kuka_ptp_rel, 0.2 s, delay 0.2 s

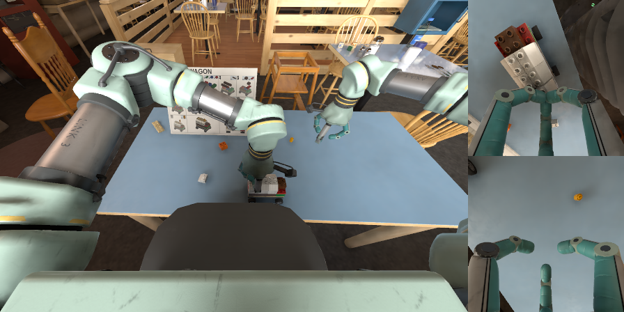R joints 102 51 -107 89 -113 98 -131, 535 -346 849, 0 0 -100, 73 -69 0, 40, tips 0 -28 133, 24 14 133, -25 14 133. L joints 101 2 -104 111 -109 87 -96, 352 -68 828, -1 0 -100, -100 -3 1, 0, tips 0 7 133, 7 -4 133, -7 -4 134. Torso joints 254. Base. Head 0 52. Camera 101 -2 1282, 62 0 -79, 0 -100 0

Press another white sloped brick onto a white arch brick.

L: PTP_REL {A1 -0.04, A2 -0.03, A3 -0.03, A4 0.02, A5 -0.06, A6 -0.02, A7 0.07}
L: SET_thumb({thumb_x 0.0, thumb_y -1.5, thumb_z -1.2})
L: SET_index({index_x -1.5, index_y 1.1, index_z -1.3})
L: SET_middle({middle_x 1.6, middle_y 1.1, middle_z -1.8})
